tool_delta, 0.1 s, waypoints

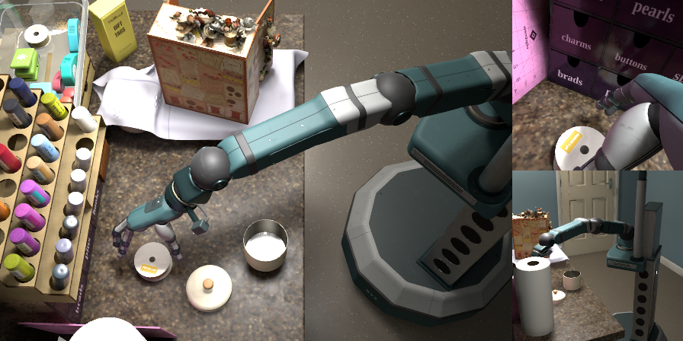R -214 1095 368, -8 90 -43, -100 -5 8, 96, tips 15 -10 124, 21 100 126, 4 104 125. Camera 1157, -1 90 45, 100 1 0

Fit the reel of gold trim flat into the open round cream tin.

R501501500499500500500t500500500i500504499m500500500
